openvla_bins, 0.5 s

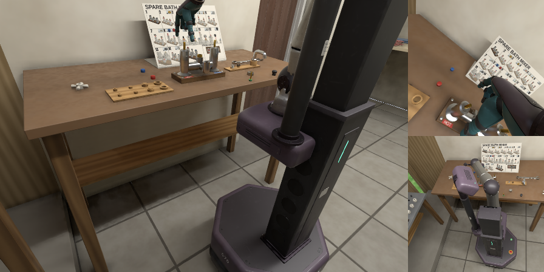R -76 -389 869, -5 84 54, -56 -47 68, 72, tips 15 -12 123, 15 105 124, 6 43 74, -10 40 66, -22 39 60. Base. Camera 1151, 5 -84 -53

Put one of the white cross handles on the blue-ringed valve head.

129 127 129 128 128 128 190 128 128 128 128 128 128 128 128 128 128 128 128 128 128 128 111 151 128
